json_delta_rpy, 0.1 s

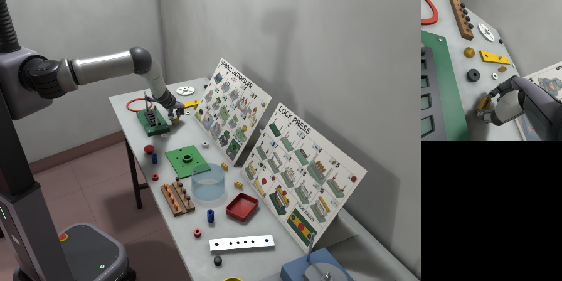R 579 -208 21, 0 0 -100, 100 -2 0, 16, tips 13 15 104, 14 51 106, 5 37 57, -8 34 51. Base. Camera -482 -1196 887, 66 49 -57, 59 -81 -2

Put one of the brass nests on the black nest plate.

{"arm": {"position": {"x": 0.0, "y": 0.0, "z": 9.6}, "grip": 0.02, "middle": {"middle_x": 0.0, "middle_y": 0.0, "middle_z": -1.2}}}
